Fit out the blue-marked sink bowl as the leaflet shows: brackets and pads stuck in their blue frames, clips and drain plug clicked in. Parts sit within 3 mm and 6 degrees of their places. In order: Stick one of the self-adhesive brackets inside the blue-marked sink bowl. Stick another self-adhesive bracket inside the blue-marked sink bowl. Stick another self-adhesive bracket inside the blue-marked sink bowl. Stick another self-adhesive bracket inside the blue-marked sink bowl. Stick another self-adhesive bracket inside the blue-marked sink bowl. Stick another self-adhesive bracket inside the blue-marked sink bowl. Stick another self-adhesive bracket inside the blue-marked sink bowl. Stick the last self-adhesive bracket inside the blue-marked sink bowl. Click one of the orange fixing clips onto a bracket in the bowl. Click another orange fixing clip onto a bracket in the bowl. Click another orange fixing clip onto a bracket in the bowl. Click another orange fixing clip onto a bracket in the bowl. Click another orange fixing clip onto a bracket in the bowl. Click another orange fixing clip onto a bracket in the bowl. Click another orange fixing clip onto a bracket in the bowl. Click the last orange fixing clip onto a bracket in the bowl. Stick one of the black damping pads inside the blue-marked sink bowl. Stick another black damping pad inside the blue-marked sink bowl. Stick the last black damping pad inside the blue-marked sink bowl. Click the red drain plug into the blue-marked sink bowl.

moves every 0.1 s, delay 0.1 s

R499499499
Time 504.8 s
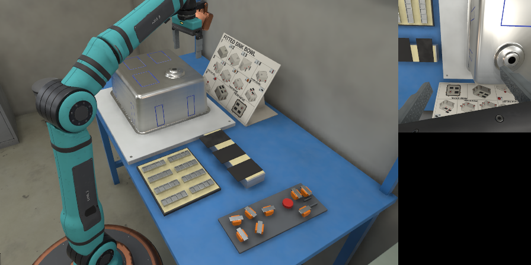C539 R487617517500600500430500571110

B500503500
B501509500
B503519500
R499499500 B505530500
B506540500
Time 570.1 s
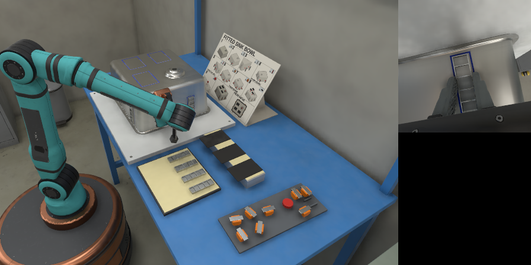C539 R458684505457553574413500450025

R498500501500500500514
R498500501500500500511
hold
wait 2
R500498498
R502498495
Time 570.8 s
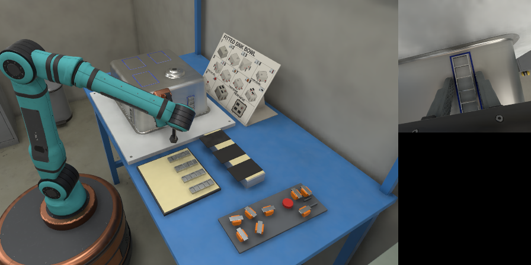C539 R458684506457552574413500450036

R504497491
R506498488
R506498489
R505499491
hold
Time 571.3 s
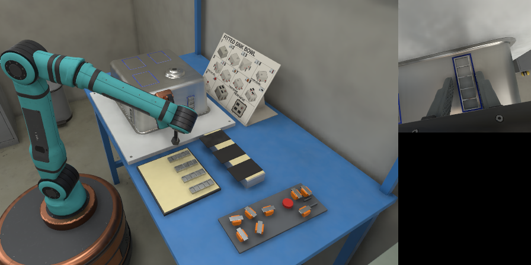C539 R460684502457552574413500450036

hold
hold
R502493495500500499540
R505486489499501499540
R511474484496504497540
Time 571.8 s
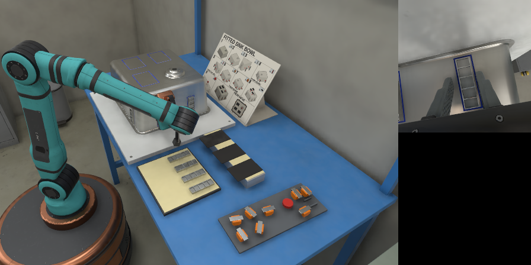C539 R462682499458553574413500450068

R515465483492508496540
R517458489489512494525
R515457496486515494500
R512459506485516494500
R510460513484516494500
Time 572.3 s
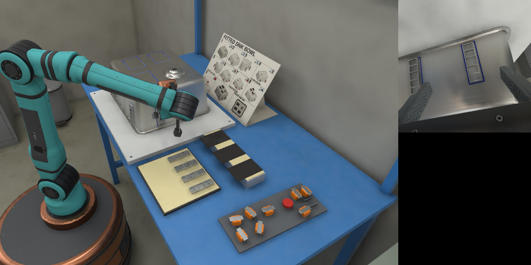C539 R468667495472566570407500464110

R509462523485516495500
R508463530485517496500
R508467537485518497500
R509471541485518498500
R512476545486518498500
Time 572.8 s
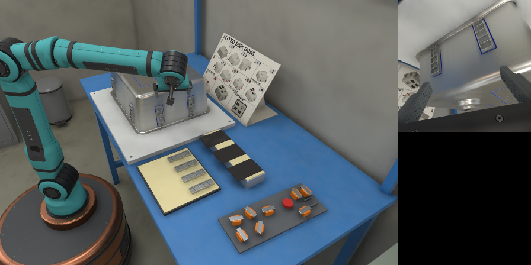C539 R473650509495584554400499492110

R514479548486518499500
R516483549487519500500
R517486550487519501500
R519491549488519501500
R520494549488519502500
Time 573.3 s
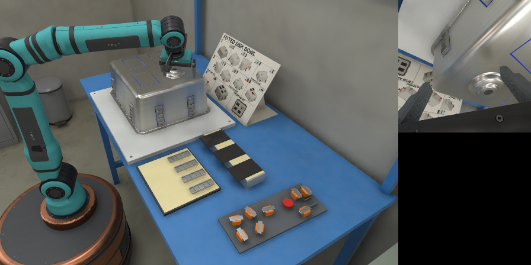C539 R480643528506593537402499518110

R521497547489519503500
R521498546489519504500
R519500545489519505500
R517501544489520505500
R513504544490520506500
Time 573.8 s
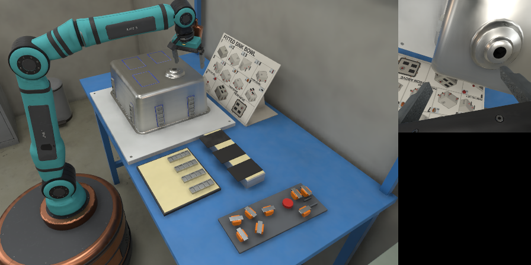C539 R490643549508598517411500546110

R510506543490519507500
R506509543490519508500
R503510542490518508500
R499513541491518509500
R495515539491518510500
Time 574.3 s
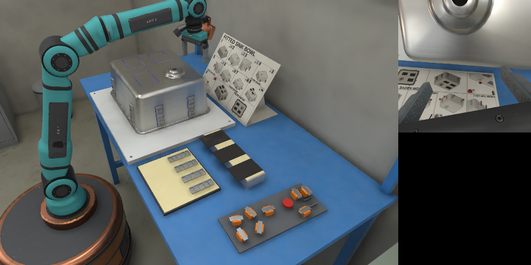C539 R494647568499600499429500571110

R491522536492517510500
R488527532493515510500
R486530522495511508500
R488528513497507505500
R491522505499504502500
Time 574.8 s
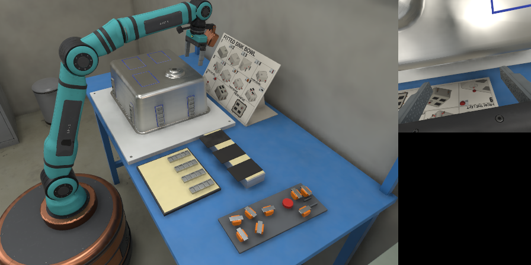C539 R490658582484598490448500585110

R494514501
R497507499
R498502499
hold
hold
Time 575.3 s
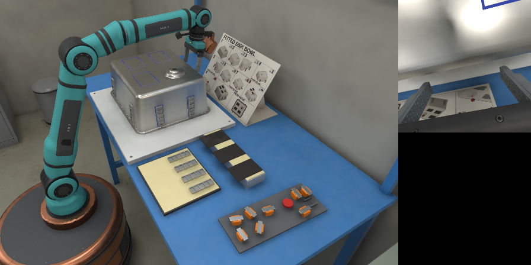C539 R488663583483598490450500586110

R496499499
R494500497
R492500496
R492499495
R491499495
R490499494
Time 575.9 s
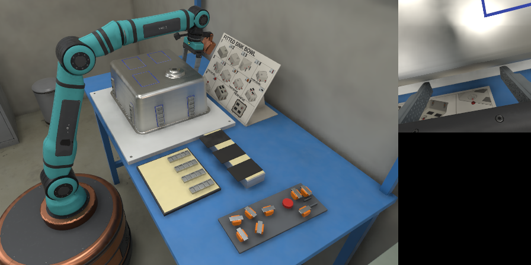C539 R486664581483598490450500586110

R488499493
R487499492
R486498492
R486499492
R487498492
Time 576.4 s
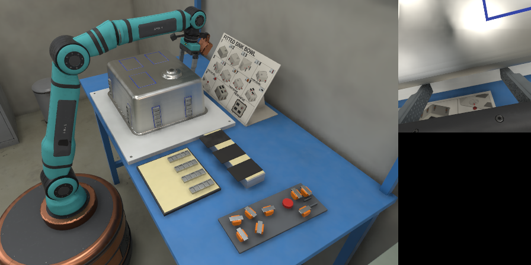C539 R482664579483598490450500586110

R487498492
R487499493
R488499494
R494497498
R501494502
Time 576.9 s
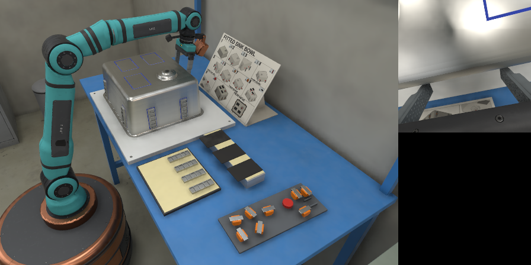C539 R477664576483598490450500586110

R506485505
R506477504
R501466501500500501500
R497462499
R496471498
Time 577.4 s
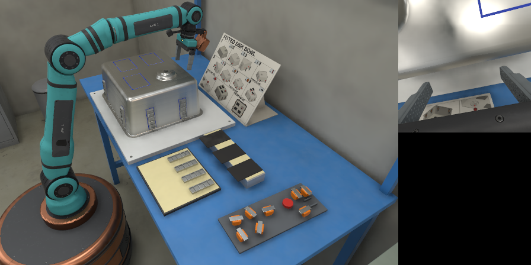C539 R479655577482598490450500586110

hold
hold
hold
hold
R500493496500500499460
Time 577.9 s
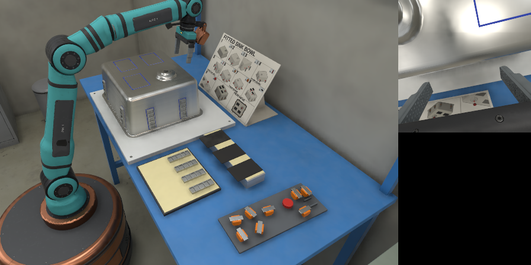C539 R478650577482598490450500586110

R501488490501499498460
R504487476502498496460
R508492462504497493463
R511499449506497490500
R513503442507497488500
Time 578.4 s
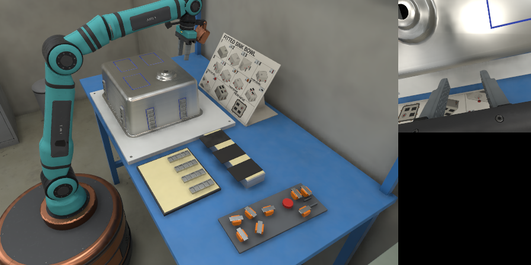C539 R480647568488599493448500585042

R513503438508496487500
R513502438509496486500
R510499439510496485500
R507497441510496484500
R505496441511496483500
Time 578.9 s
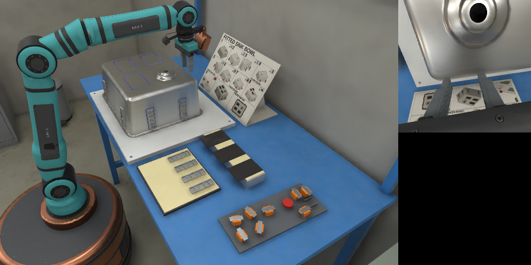C539 R486648541507600506443499582042

R504498440511497482500
R502504440512498482500
R499510441512498483500
R495518444512499483500
R492523446511500484500
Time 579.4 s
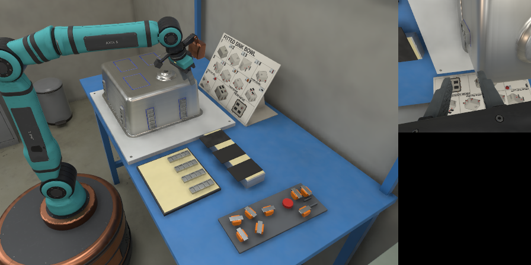C539 R488650514531592525439499579042

R489527448511501485500
R488530449510502486500
R487531449509503487500
R485532449508504487500
R484531449508504488500
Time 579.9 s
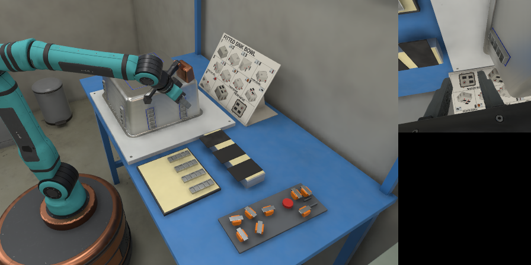C539 R483665489553575539441499581042

R483531448508505488500
R485530448507505489500
R486531448506506490500
R490534454505505491500
R494537463504505493500
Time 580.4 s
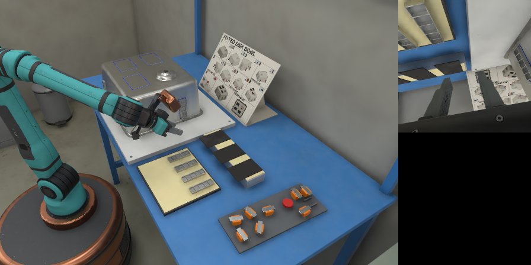C539 R477679466567560543447500585042

R500536477503503495500
R503532488501502497500
R504523497
R503515500
R501506501
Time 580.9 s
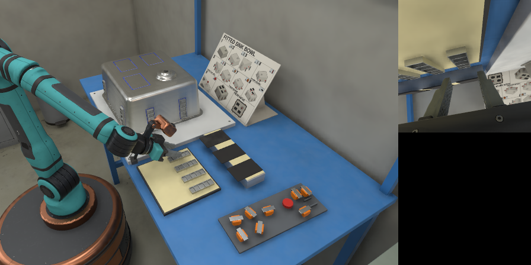C539 R478692460571556542449500586042

hold
hold
hold
R500501501
R501505502
R502507502
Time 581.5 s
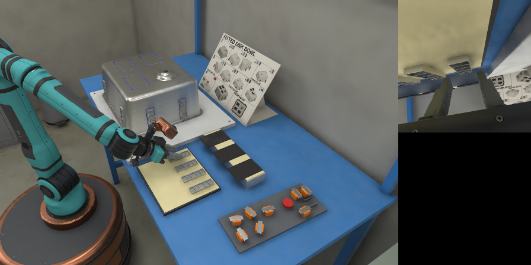C539 R479694461571556542449500586042

R501507502
R501505502
R500503502
hold
hold
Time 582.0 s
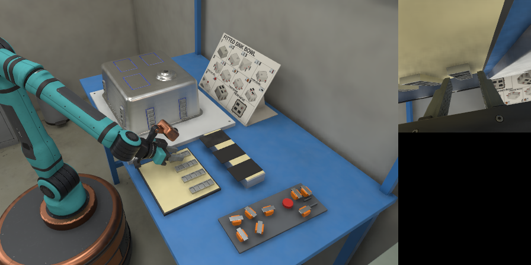C539 R480696461571556542449500586042

R498499500500500500460
R499499499500500500460
R499499500500500500468
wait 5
R499496500
R499493500
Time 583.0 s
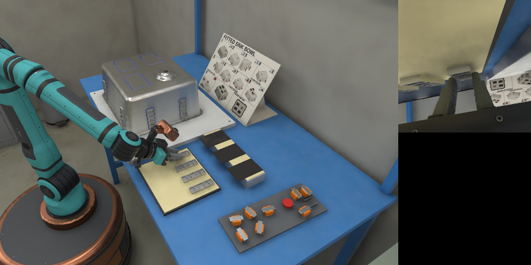C539 R480696461571556542449500586025

R499487501
R499484501501501499500
R499484501
R499487500
R499491500
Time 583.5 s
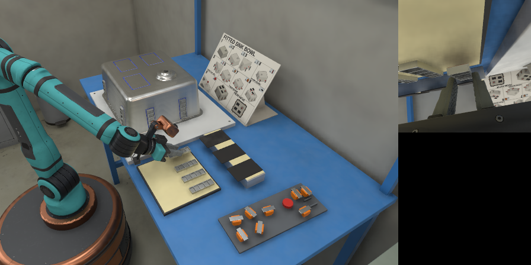C539 R480691462572555542450500587025

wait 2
R499499500
hold
R499498500
R499492502499499500500
R501484505499499501500
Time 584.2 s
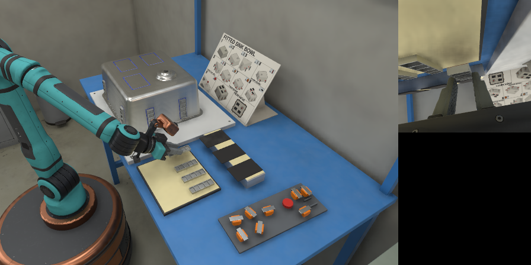C539 R480690462572556542450500587025

R508476516498498504500
R516472527496497506500
R524475539494496509500
R528479545493495510500
R531483550493495512500
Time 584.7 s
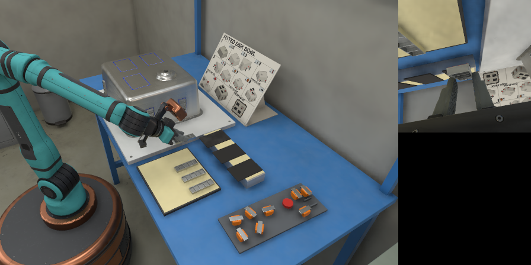C539 R489679476562567540445500584025

R532484551493494512500
R532484552492495512500
R531484551492495512500
R531484551491496512500
R530484552491496512500
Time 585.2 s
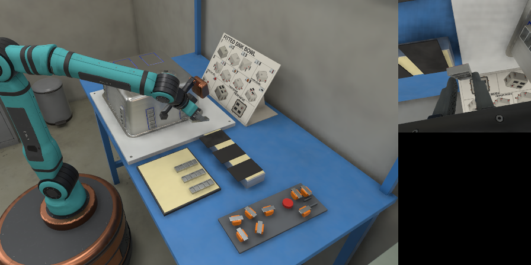C539 R504673499545583534439500580025

R528485554491497512500
R524486556491498513500
R520489559490499513500
R515493561490499513500
R506499563490500513500
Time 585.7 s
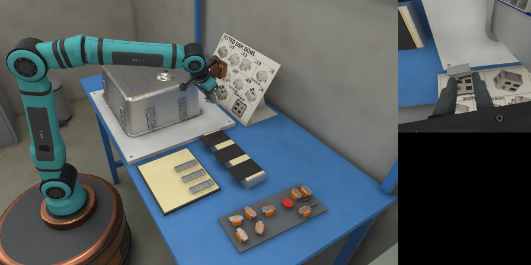C539 R513669523528594522438500578025

R497503563491501513500
R487507561491503512500
R480511559491504512500
R474514557492504511500
R470516556492504512500
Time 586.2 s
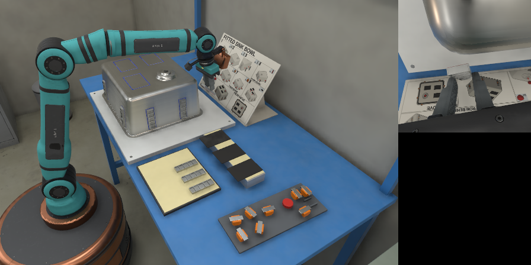C539 R507673552508599506441500581025

R466515554492504512500
R464513553492504512500
R462510553492504513500
R460506552492503513500
R458502552492503515500
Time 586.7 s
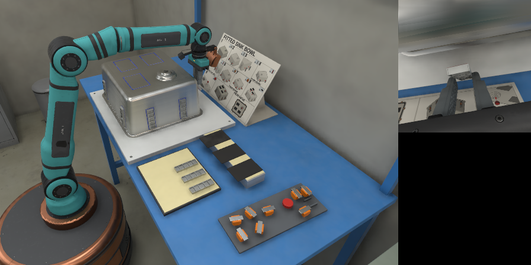C539 R491679576489599492446501584025

R458497552492503515500
R458494553491502517500
R459493553490502517500
R460495550491501517500
R462498543492501515500
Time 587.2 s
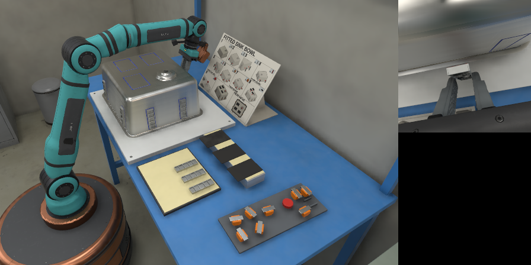C539 R473677599466592479449501586025

R467506530494501512500
R473513518495501509500
R483515507
R490512502
R496506499
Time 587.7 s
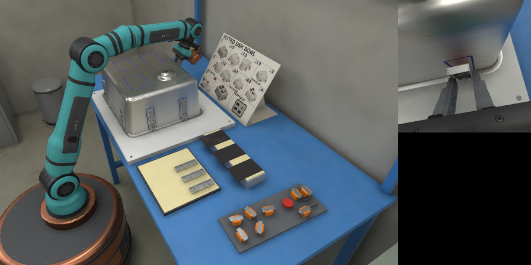C539 R463683606457586474449501586025

hold
hold
R500499499500500501500
hold
hold
R498499499500500500506
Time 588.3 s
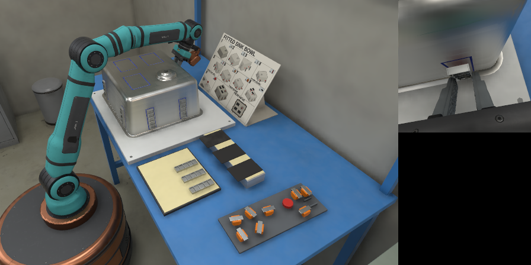C539 R464683606456586474449500586025

R496498499
R495498498
R495499498
R496499497
R496500497
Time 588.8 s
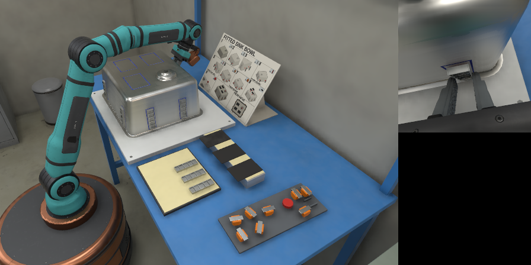C539 R462683605456586474449500586025

hold
hold
hold
R498499498500500500514
R498499498500500500511
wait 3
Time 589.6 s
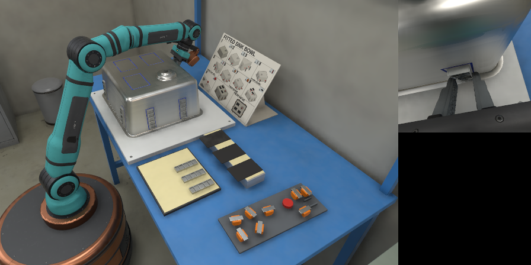C539 R462683605456586474449500586027

hold
hold
hold
hold
R501498501
R503497502
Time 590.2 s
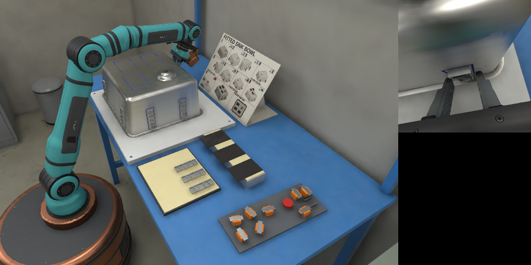C539 R462683605456586474449500586036

R506495504
R508494505
R508493505
R507493504
R503494501
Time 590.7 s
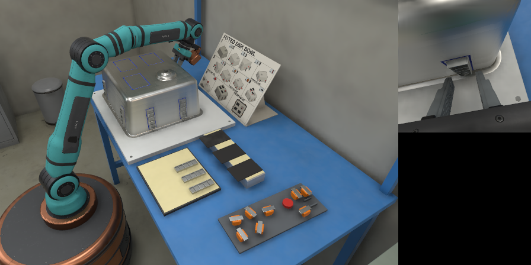C539 R465681607456586474449500586036

R501496500
hold
hold
hold
R502491498500500499505
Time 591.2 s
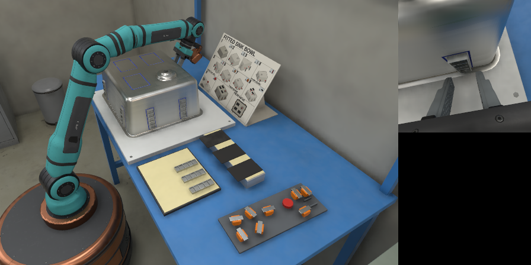C539 R465680607456586474449500586036

R506484494501500498500
R516479484503500495500
R526480472505501492500
R536485459507501489500
R542491450507501487500
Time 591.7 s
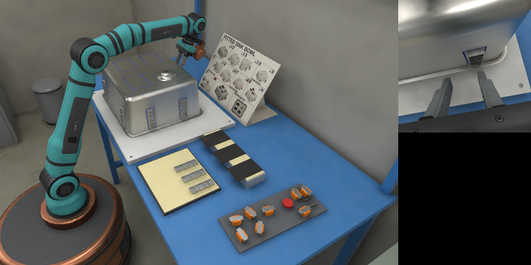C539 R476673597465592480450500587041

R544496446507501486500
R544497446507501486500
R541497444508500486500
R538496442507500487500
R534495440507499487500
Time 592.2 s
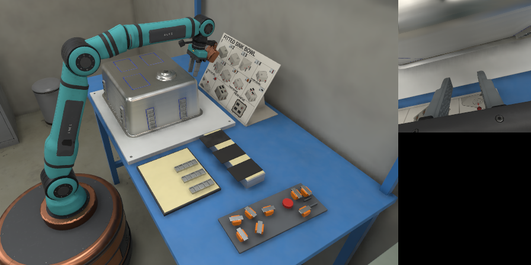C539 R495672572484598492451499587041

R530494439506499487500
R528493439506498487500
R525492438506499488500
R523493438506498488500
R520495437506498488500
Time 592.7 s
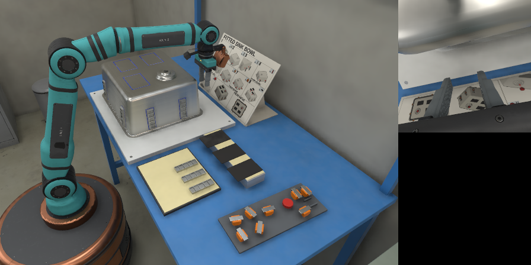C539 R506670548500600501450499586041

R515495436506498488500
R511495434506498489500
R508495433506498489500
R506498433506498488500
R503501434507498488500
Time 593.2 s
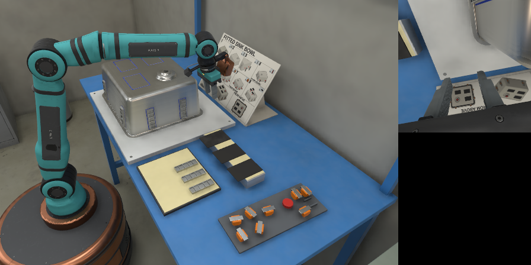C539 R512668518517598511447499585041

R499503434507499487500
R496506435507499487500
R493508435507499487500
R492511436508499487500
R492512437508500487500
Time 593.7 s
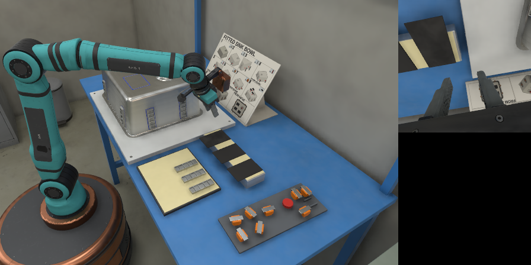C539 R511672486536590525445499583041

R490512438508501487500
R488512439507501487500
R485510438507501487500
R484507438507501487500
R484506438508502488500
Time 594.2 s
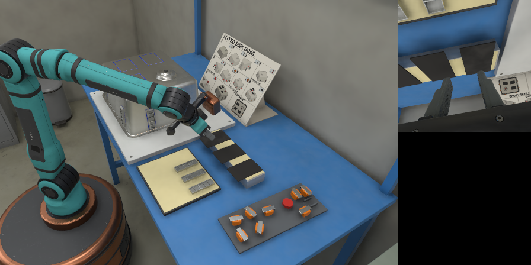C539 R506677458554577535446500584041

R484506437507502488500
R485508436507502488500
R485511437507502488500
R487515441506503489500
R490520448505503490500
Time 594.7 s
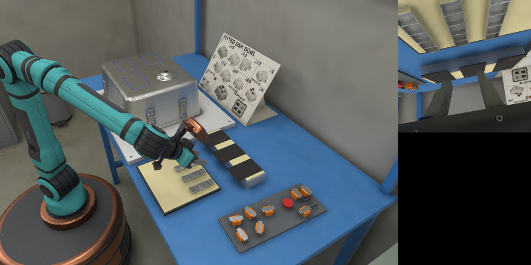C539 R500681433566563541448500585041

R496523463504502493500
R500525477503501495500
R502521490
R502516496
R501507500
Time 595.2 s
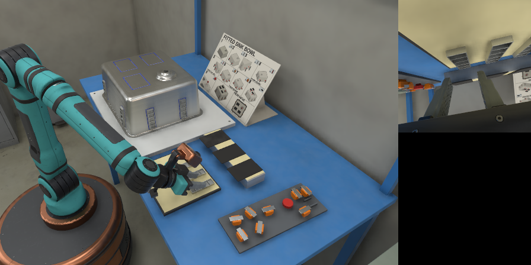C539 R500692422572556542450500586041

R500502501
hold
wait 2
R499502501
R500506501
R501509502
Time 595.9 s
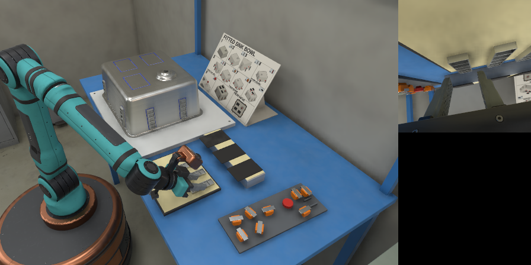C539 R501693423572556542450500586041

R502508502
R502506502
R501504501
hold
hold
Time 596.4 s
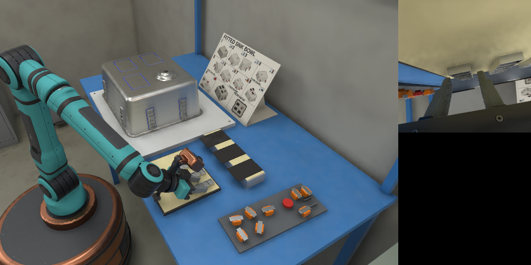C539 R502697423572556542450500586041

hold
R499498500500500500460
hold
hold
hold
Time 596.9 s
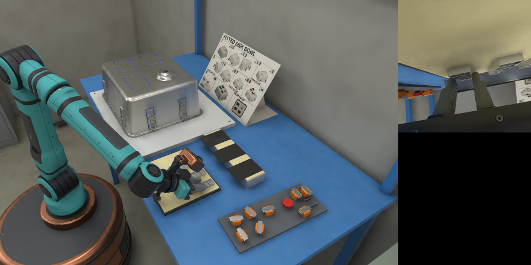C539 R502697423571556542450500586025

hold
hold
R498494500
R498490500500500499500
R498486500
R498485500
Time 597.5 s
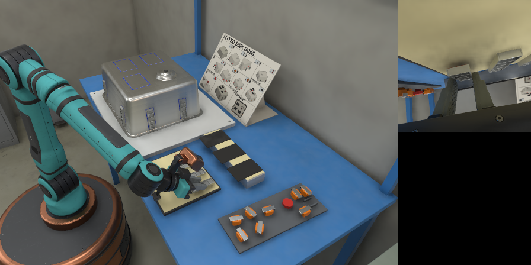C539 R502694423572556542450500586025

R499485500
R499487500
hold
hold
hold
